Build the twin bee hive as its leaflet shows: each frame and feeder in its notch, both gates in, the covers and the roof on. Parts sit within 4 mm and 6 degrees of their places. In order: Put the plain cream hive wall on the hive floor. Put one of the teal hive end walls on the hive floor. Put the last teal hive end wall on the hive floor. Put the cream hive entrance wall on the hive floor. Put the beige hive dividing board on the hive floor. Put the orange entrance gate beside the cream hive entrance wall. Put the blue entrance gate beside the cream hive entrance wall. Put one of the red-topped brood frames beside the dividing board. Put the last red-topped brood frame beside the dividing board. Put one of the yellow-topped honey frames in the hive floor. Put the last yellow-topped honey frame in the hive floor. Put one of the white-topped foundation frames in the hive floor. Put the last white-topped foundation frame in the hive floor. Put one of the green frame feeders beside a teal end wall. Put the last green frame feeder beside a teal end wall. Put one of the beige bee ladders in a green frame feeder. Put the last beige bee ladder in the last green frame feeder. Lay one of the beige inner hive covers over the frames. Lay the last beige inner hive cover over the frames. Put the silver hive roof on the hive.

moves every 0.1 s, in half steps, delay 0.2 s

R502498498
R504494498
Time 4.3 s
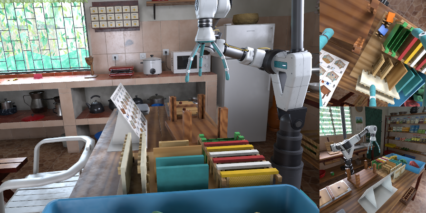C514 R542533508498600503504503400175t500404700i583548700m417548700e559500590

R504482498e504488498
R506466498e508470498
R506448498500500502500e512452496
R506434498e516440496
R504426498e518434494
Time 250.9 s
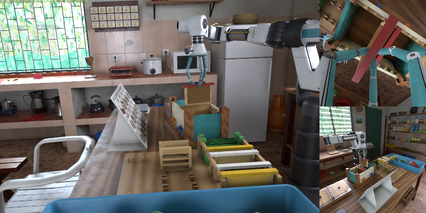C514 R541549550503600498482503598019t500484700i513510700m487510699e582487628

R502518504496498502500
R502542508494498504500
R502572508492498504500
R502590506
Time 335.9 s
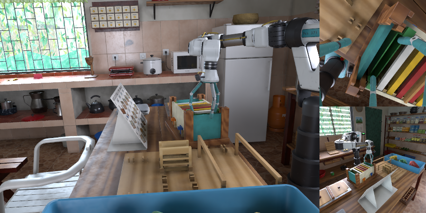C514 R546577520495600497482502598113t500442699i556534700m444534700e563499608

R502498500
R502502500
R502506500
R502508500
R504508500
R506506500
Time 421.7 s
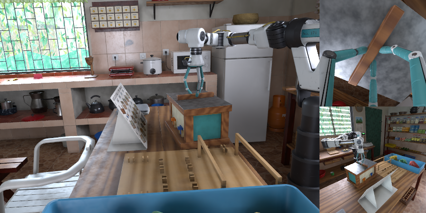C514 R539562560502600500481501598028t500481702i517512701m483511702e588495632

hold
R504498498
R504504498
R506508498
R504508498
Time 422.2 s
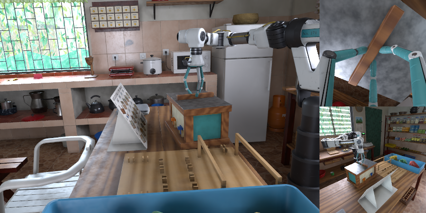C514 R539563560501600500481501598028t500481702i517512701m483512702e589495632

R504504498
hold
hold
R504498498t500507498i498498499m501498498
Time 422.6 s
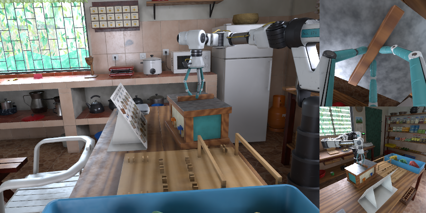C514 R539565560501600500481501598028t500481702i517512701m483512702e589496632

R504496498t500502499i499499499m500499499
R504492498t500499500i501500500m499500500
R506484500t500499500i502499500
R504468498t500499500i502500500m498500500
R504452498t500498500i503500500m497500500
R502434498t500495499i505501500m495501500
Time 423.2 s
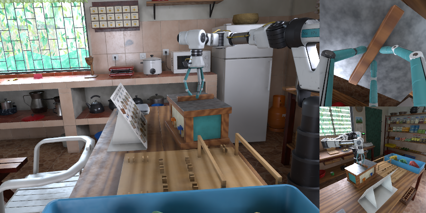C514 R539564560501600499481501598032t500478702i519514701m482513702e589495633

R500418498t500492498i508503499m493503499
R500400500m495502499
R500386500t500498499i502500499m498501499e484486492
R502386498i499499499m500499499e482486490
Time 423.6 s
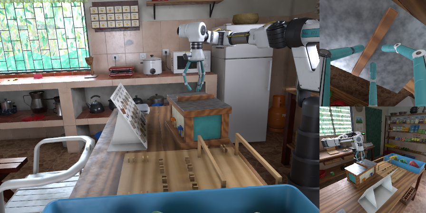C514 R539554560501600499481501598045t500471700i525515700m476515701e588495632

R504394498e480486488
R504412498e482490488
R506432496e484492490
R506456498t500501500e494494498
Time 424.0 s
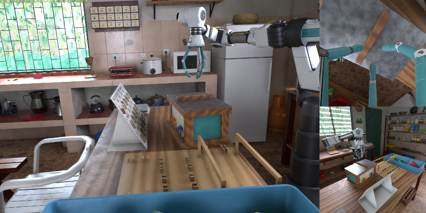C514 R539537560501600499481501598046t500470700i526515699m475515700e585493630

R504476498e500496500
Re504498504
hold
hold
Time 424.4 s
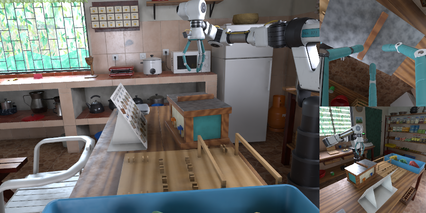C514 R539530560501600499481501598045t500471700i526515699m475515700e583492628

hold
hold
hold
hold
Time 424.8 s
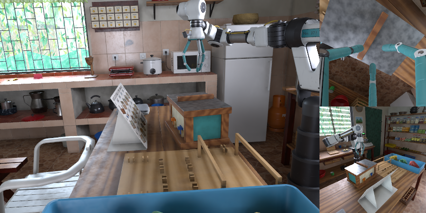C514 R539530560501600499481501598045t500471700i526515699m475515700e583492628

hold
hold
hold
hold
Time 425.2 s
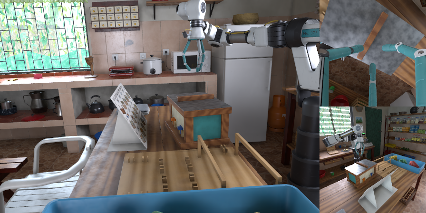C514 R539530560501600499481501598045t500471700i526515699m475515700e583492628

done
